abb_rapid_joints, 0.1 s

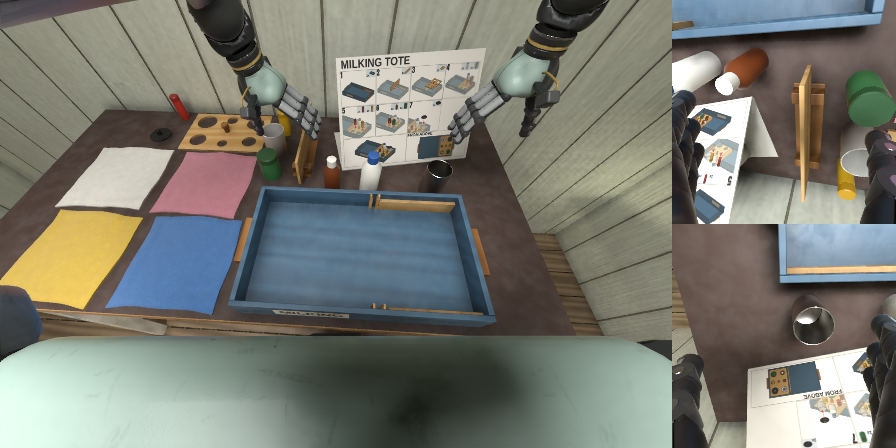R joints 138 38 -136 90 -78 36 41, 560 -332 1042, 0 0 -100, 0 100 0, 126, tips 0 -75 145, 23 74 147, 0 74 147, -23 74 147. L joints 118 31 -109 90 -69 26 51, 607 116 1012, 11 -26 -96, 23 95 -23, 126, tips 0 76 145, 23 -74 147, 0 -74 147, -23 -74 147. Torso joints 655. Base. Head 0 58. Camera 124 -1 1367, 53 0 -85, 0 -100 0
T_ROB_R: MoveAbsJ [138.2,37.8,-136.3,90.3,-77.8,35.9,41.2], vmax, fine, tool0;
T_ROB_R: g_MoveTo 126.1;
T_ROB_R: Set_thumb [0.0,-75.3,145.1];
T_ROB_R: Set_index [23.0,73.7,146.7];
T_ROB_R: Set_middle [0.0,73.6,146.7];
T_ROB_R: Set_ring [-23.0,73.6,146.7];
T_ROB_L: MoveAbsJ [117.9,31.3,-108.6,89.9,-68.8,25.7,50.6], vmax, fine, tool0;
T_ROB_L: g_MoveTo 126.1;
T_ROB_L: Set_thumb [0.0,75.7,144.9];
T_ROB_L: Set_index [23.0,-74.1,146.5];
T_ROB_L: Set_middle [0.0,-74.1,146.5];
T_ROB_L: Set_ring [-23.0,-74.1,146.5];
Set_torso [655.3];
Set_base [0.0,0.0,0.0];
Set_head [0.0,58.1];

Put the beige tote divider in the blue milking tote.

T_ROB_R: MoveAbsJ [138.2,37.8,-136.3,90.3,-77.9,35.9,41.1], vmax, fine, tool0;
T_ROB_L: MoveAbsJ [122.4,28.1,-113.3,89.5,-69.3,24.8,54.2], vmax, fine, tool0;
